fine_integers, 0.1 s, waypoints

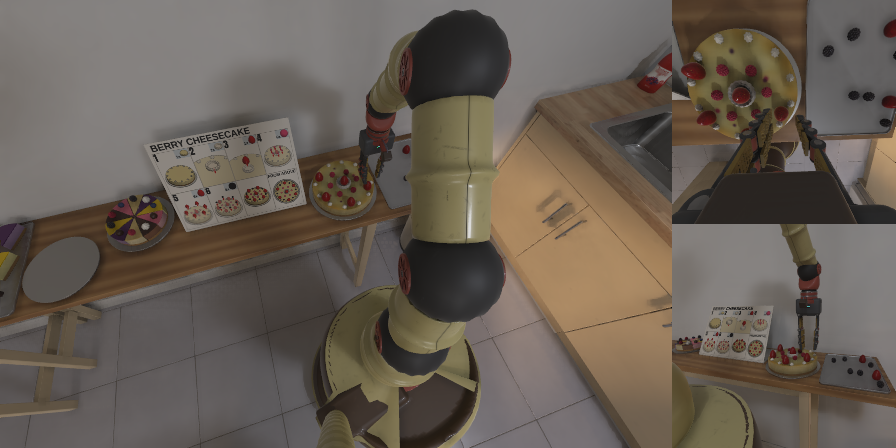R 510 -247 121, 0 0 -100, -21 -98 0, 38. Base. Camera 34 157 865, 43 -24 -87, -49 -87 0
50962,-24736,12132,-31218,3361,-10,3767,0,0,0

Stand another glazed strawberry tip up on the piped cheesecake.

53391,-30803,15199,-31248,3362,60,4072,-21,-48,-1
